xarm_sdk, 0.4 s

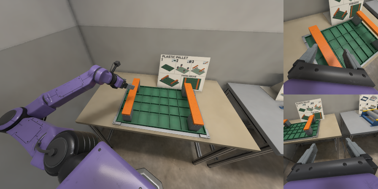R 300 -474 257, 84 37 -39, 43 -90 5, 94. L 465 393 224, 72 -17 -67, -22 -98 0, 84. Base. Head 34 46. Camera 116 46 621, 58 39 -72, 56 -83 0
right.set_servo_cartesian([299.5, -473.5, 257.3, 172.5, -66.8, 32.1])
right.set_gripper_position(850)
left.set_servo_cartesian([465.1, 392.8, 223.6, 179.8, -47.8, -12.6])
left.set_gripper_position(757)
base.move(0.0, 0.0, 0.0)
head.move(34.3, 45.8)

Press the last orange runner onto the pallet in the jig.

right.set_servo_cartesian([299.8, -473.8, 257.0, 172.6, -66.8, 32.0])
left.set_servo_cartesian([464.6, 393.0, 226.1, 179.9, -47.9, -14.1])
base.move(-0.2, 0.0, 0.0)
